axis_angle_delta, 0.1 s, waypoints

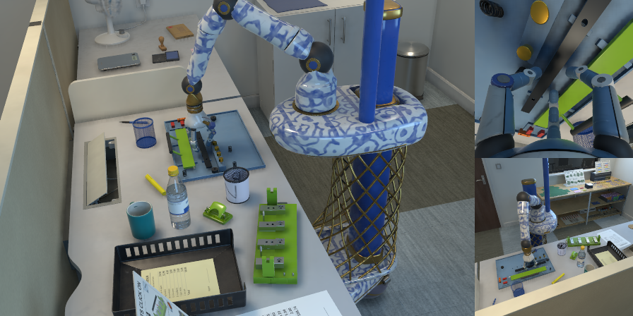R 453 -199 34, -1 0 -100, 100 2 -1, 45, tips 0 -31 146, 26 15 147, -27 15 147. Base. Camera 635 1588 1106, -15 -83 -54, -97 22 -6

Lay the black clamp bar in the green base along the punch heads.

position: 0.0 -0.1 -0.5; rotation: 0.95 0.31 0.09 0.1; gripper: 4.6; thumb: 0.0 0.0 0.0; index: 0.0 0.0 0.0; middle: 0.0 0.0 0.0
base: 0.0 0.0 0.0
